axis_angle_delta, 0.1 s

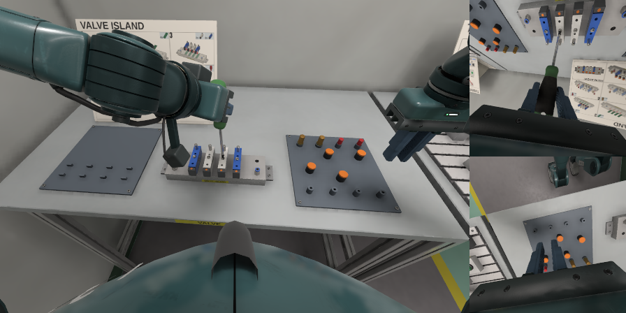R 363 -305 152, 0 1 -100, 6 100 1, 15. L 437 32 205, 70 -34 -63, 41 91 -3, 32. Base. Head 0 48. Camera 107 0 427, 67 0 -74, 0 -100 0

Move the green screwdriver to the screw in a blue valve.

right position: 0.0 0.0 0.0
left position: 0.1 0.0 -0.3; rotation: 0.14 0.00 -0.99 3.5; gripper: 1.8
base: 0.0 0.0 0.0
